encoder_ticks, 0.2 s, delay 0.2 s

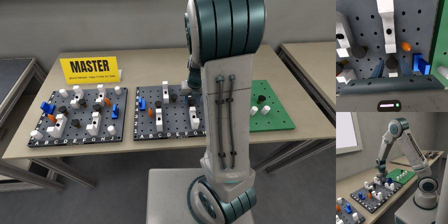R joints -28 23 -28 122 17 38 -15, 474 29 59, 1 0 -100, 5 -100 0, 44. Torso joints 495. Base. Head -1 54. Camera -4 149 646, 58 -1 -81, -1 -100 0
1733,2310,1731,3434,2244,2485,1878,44,495,0,0,2048,2038,2668

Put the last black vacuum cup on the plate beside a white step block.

1766,2254,1698,3404,2197,2563,1855,49,495,0,0,2048,2037,2667
